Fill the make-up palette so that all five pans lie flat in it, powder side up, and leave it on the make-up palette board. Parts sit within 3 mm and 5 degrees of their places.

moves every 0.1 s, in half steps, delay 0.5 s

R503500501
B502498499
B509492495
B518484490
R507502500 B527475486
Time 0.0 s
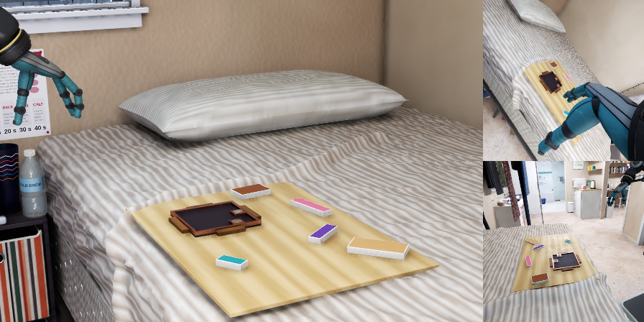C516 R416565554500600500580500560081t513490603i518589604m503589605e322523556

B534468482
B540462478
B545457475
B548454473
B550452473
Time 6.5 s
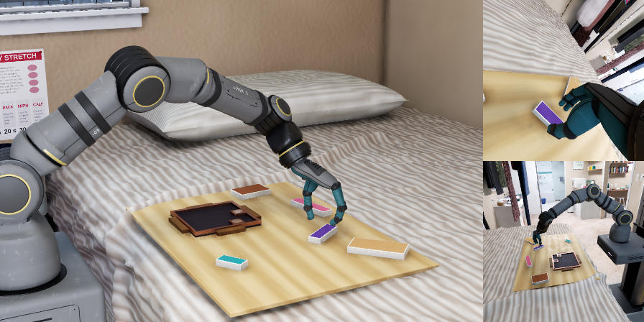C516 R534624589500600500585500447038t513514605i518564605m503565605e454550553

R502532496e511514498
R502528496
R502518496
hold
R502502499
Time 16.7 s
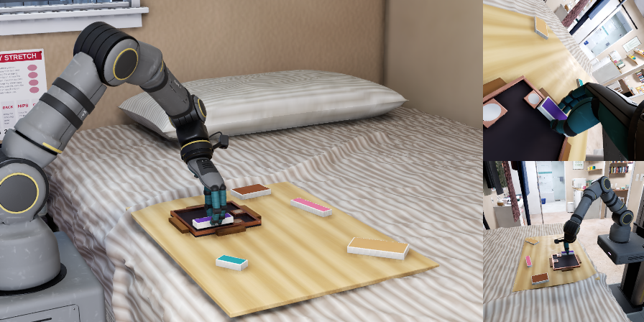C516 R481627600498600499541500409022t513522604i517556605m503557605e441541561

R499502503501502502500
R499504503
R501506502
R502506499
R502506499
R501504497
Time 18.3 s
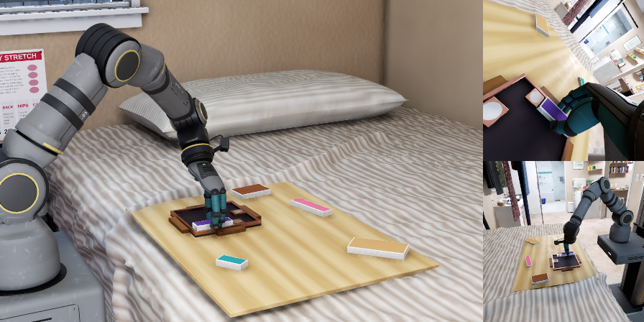C516 R481629600497600499540501408025t513520605i518557605m503558605e442541561

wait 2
R500494500
R502486499t500497500i500503500m500503500
R505472497500498500500t500492500i500508500m500509500
R516464492500496500500t500486500i500513500m500514500
R543468482502488499500t500483500i500517500m500517500
R573480470502480499500t500482500i500518500m500518500
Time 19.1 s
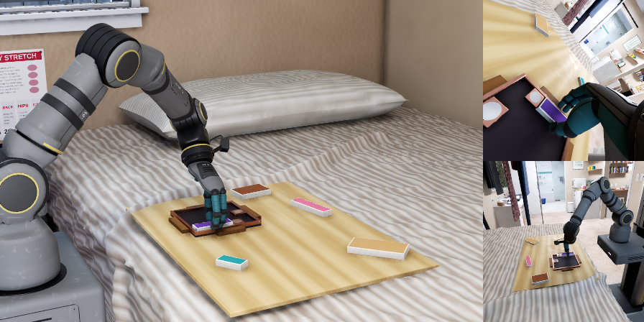C516 R481629600497600499540500408030t513518604i518561605m503561605e442541561

R605492456501470497500t500482498i500518498m500518500
R624498449501464497500t500482495i500517494m500518496
R633500445501462497500t502482492i500516491m500515494
R635500444501460497500t501485492i500513492m500512493
R636498446501460497500t499491494m500509494e538522466
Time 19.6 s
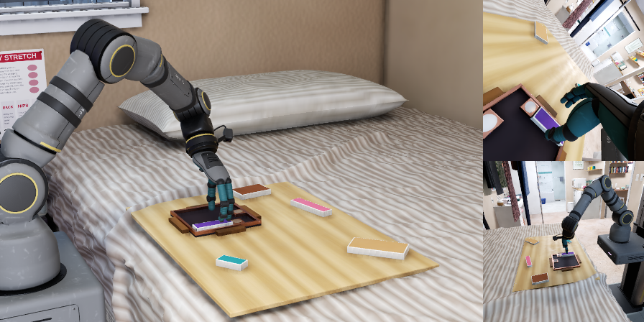C516 R487623598498600500545501411067t512500605i518580606m503579605e441539558

R638498444500460496500e542528466
R638500444500460496500t499499498e547536465
R638502444500460496500
R635502447501462497500
R627504449501464497500
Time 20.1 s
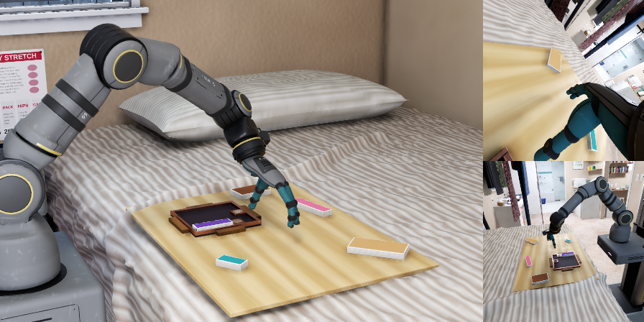C516 R513623587499600499566500425081t514477597i518600598m503600599e445541554

R608510457501470497500
R584514465501476494500
R555512479502484496500
R531508489501490497500
hold
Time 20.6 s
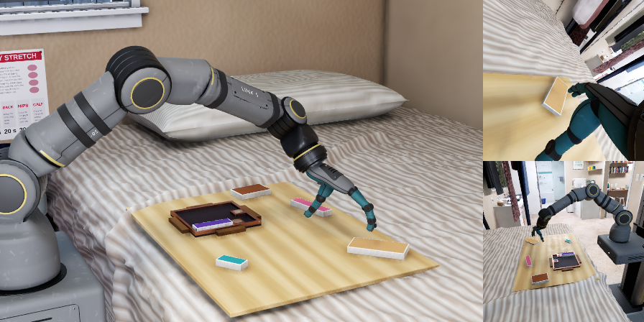C516 R543623575500600499586499448081t512475594i518603596m503604596e456549547

R504500500
hold
hold
R500500500
hold
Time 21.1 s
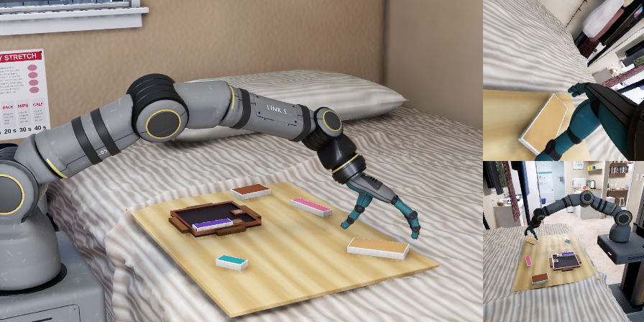C516 R558625569502600499592498462081t512475594i518603596m503604596e463561544

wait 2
R498508501
R497516502
R495530503
R495536503
R496532500
R497520499
hold
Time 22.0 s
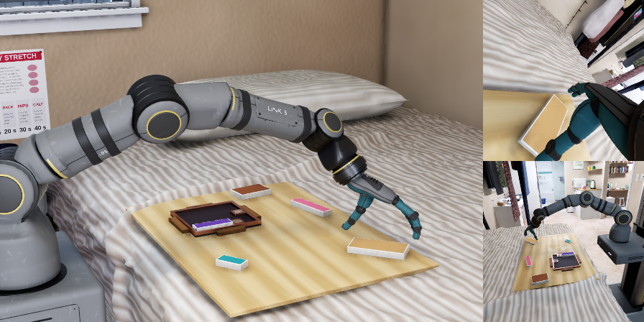C516 R558626569502600499592498462081t512475594i518603596m503604596e463561544

hold
hold
Rt500503503i500492505m500495504
Rt500508506
Rt500508505m500494503
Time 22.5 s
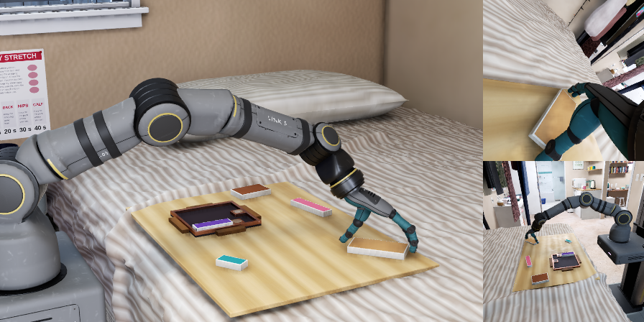C516 R557632570502600499592498462081t512475594i518603596m503604596e463562545

Rt500503501i500498501m500494503
R500500500t500498498i500497501m500499500
Rt500498498i500495502m500499500
Rt500502501i500493503m500499500
hold
Rt500505502i500494502m500497501
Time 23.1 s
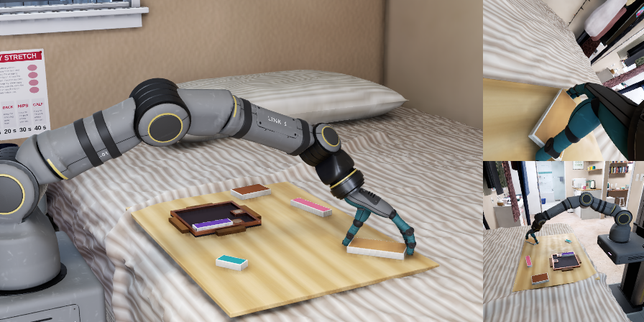C516 R557632570502600499592498462081t512481599i518597600m503598600e463562545

Ri500493503m500497502
R500496500t500504502m500497502
R502488499i500492503
R502474499
R502458499
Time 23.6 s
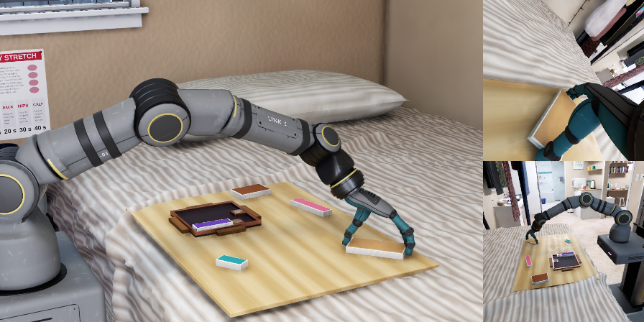C516 R557632570502600499592498462081t512482599i518595601m503595601e463562545

R500454500
R500462500
R500476500
hold
hold
hold
